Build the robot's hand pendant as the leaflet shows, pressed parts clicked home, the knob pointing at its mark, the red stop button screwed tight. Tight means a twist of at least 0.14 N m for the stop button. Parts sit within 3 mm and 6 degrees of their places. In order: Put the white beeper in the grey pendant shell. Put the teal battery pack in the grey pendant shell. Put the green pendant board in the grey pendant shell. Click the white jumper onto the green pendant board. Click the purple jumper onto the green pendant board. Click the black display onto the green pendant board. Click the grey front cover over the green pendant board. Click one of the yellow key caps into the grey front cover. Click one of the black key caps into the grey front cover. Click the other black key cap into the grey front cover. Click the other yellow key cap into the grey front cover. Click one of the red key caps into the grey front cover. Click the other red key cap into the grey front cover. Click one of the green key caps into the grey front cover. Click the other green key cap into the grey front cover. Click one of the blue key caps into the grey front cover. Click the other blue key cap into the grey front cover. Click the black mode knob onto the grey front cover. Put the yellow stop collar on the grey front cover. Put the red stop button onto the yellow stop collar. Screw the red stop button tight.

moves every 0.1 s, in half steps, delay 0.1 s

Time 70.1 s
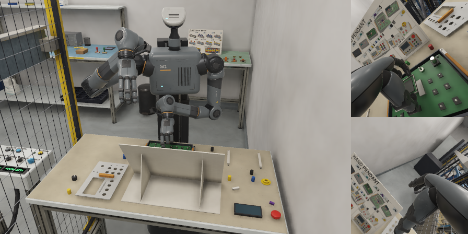C527 R456603502500600500508500400096t517487622i529606623m506607625r482607621e400618564 L486700560509600497504502600027t517483612i526424614m506456573r487459565e555684629

L509500495t499508499i501492500m500500504
L520498489501498503500t499506499r500500503
L537496479501496503500t500500499i500501500m500500501
L555492469501496503500t500499497i500502497
L564490465500494504500t500498500i500503500
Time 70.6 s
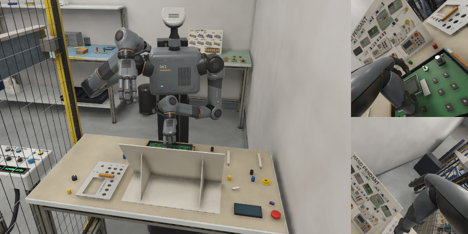C527 R456603502500600500508500400096t517487622i529606623m506607625r482607621e400618564 L491699557508600498502502600032t517487611i527420613m506456575r487460567e557684630

L564490463500494504500t500494499i499506498m500500497r500500497
L564492463500494504500t500499500i500499500m500500501r500501500e536494498
L567494462500494504500t500497499i500502499m500500499r500500499
L568494460500494504500t500502498i500498498m500500502r500500502
L570494461500494504500t500501500i500500499m500500501r500500501
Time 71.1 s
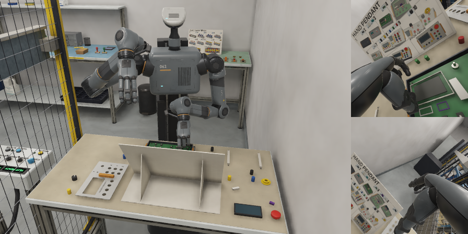C527 R456603502500600500508500400096t517487622i529606623m506607625r482607621e400618564 L508697547504600499497501600027t517483610i527423611m506456574r487460566e566682630

L569494462500494504500t500496499i500504498m500500498r500500499
L567496462500494504500t500498499i500502499m500500501r500500501
L562496457499494502500t500498498i500502498m500500501r500499500
L555494454499492502500i500501500r500500501
L553498449499490502500t500499500i500503500m500500499
